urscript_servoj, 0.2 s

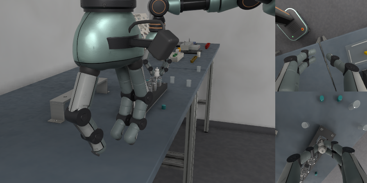R joints -13 37 100 36 -85 168, 356 -416 931, 0 0 -100, -95 -31 0, 13, tips 0 -15 145, 12 15 146, -12 16 146. L joints 2 22 107 23 -108 -120, 421 333 1013, 0 0 -100, 60 80 0, 26, tips 0 22 146, 12 -21 146, -12 -21 147. Torso joints 925. Base. Camera 374 656 1164, 5 -96 -28, -100 -5 0
servoj([-0.2233, 0.6414, 1.7399, 0.6227, -1.4829, 2.9326]) # right
rq_move(228) # right
set_thumb([0.000, -0.015, 0.145]) # right
set_index([0.012, 0.015, 0.146]) # right
set_middle([-0.012, 0.016, 0.146]) # right
servoj([0.0365, 0.3810, 1.8645, 0.4020, -1.8772, -2.1018]) # left
rq_move(203) # left
set_thumb([0.000, 0.022, 0.146]) # left
set_index([0.012, -0.021, 0.146]) # left
set_middle([-0.012, -0.021, 0.147]) # left
set_torso([0.925])
set_base([0.000, 0.000, 0.0000])

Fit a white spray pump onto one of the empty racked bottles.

servoj([-0.2226, 0.6411, 1.7384, 0.6229, -1.4833, 2.9094]) # right
rq_move(221) # right
set_thumb([0.000, -0.017, 0.145]) # right
set_index([0.012, 0.017, 0.146]) # right
set_middle([-0.012, 0.019, 0.146]) # right
rq_move(202) # left
set_thumb([0.000, 0.022, 0.145]) # left
set_base([0.000, 0.000, 0.0002])
